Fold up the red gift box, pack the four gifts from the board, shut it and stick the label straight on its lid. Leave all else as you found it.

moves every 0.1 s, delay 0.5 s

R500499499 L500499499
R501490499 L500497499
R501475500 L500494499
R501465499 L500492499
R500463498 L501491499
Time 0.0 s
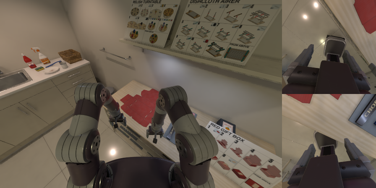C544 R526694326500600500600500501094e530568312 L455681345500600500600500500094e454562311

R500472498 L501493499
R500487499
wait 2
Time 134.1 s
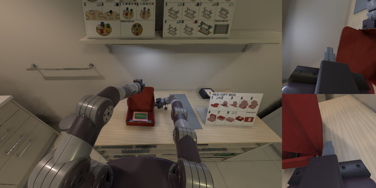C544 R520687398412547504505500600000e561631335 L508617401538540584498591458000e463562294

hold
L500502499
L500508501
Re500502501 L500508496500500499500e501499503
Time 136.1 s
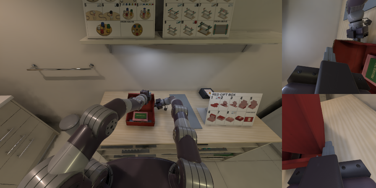C544 R519687397412547504505500600000e560626336 L517631386541543581498589454000e467568288

L501511486484497503500
L500516473485498503500
L500522468484498503500
L500527469484498503496
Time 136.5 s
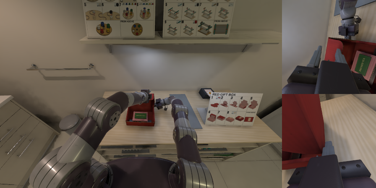C544 R519687397412547505505500600000e560625336 L517636388535562570497576435058e469565293

L500531471485498504500
L500533473488498504497
L500534475491499503500
L500534478494500501500
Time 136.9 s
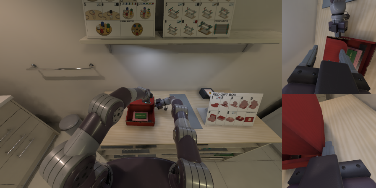C544 R519687397412547504505500600000e561625336 L517642381528579554497557418070e472564295

L499534482
L499534487
L499535491500500499497
L499527493497500501504
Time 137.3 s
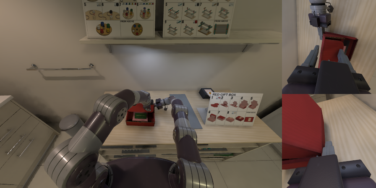C544 R519687397412547504505500600000e561625336 L517655370521590538496539408062e474565297

L499513492493499503500
L499504489490499504528
L500502486490499505500
L500503487493499504500
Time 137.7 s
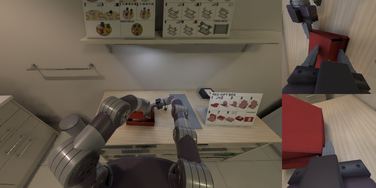C544 R519687397412547504505500600000e561625336 L516670363521592534496536407061e477570298

L499507491
L499511494
L499514496
L499513497
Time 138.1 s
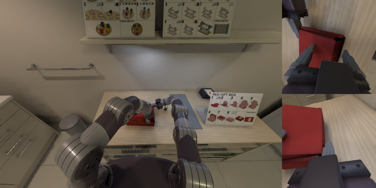C544 R519688397412547504505500600000e560625336 L516675359516596524496525403091e479573301

L499512498
L499510499
L499506499
L499504499
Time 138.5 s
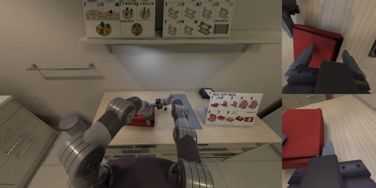C544 R519687397412547504505500600000e560625336 L516679356513597521496521402091e481575301

hold
hold
R517492501504502498500 L499498499
R534484503507503497500 L499490499
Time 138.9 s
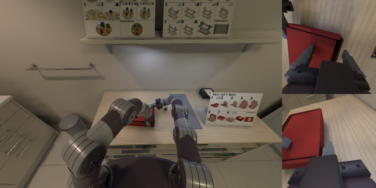C544 R519687397412547504505500600000e560625336 L516683356513597521496522402091e482578303

R541479502508503496500 L500477499
R539479499509503495522 L496467498499500500460
R533482497510504494500 L477474496499498501460
R526485495511505494500 L456487495498495502460
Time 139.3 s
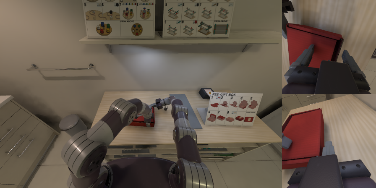C544 R520687397412548505505499600000e560625336 L516683356513597522496522403091e482578303

R518489493511505494500 L446494495498494502474
R514491492512505493500 L445494495498493502500
R511492491512505492500 L445494495497492503500
R509493491512505493500 L446494495497491503500
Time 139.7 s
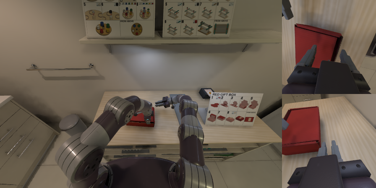C544 R537679397416551517510485598022e569612334 L514673356513597520496521402061e479573300

R508493490513505493500 L445494494498491503500
R508493489513505493500e500487495 L445494492498491503500e478495491
R507493488513506493500 L446494489497490502500
R507493488513506493500 L446495487497490502500
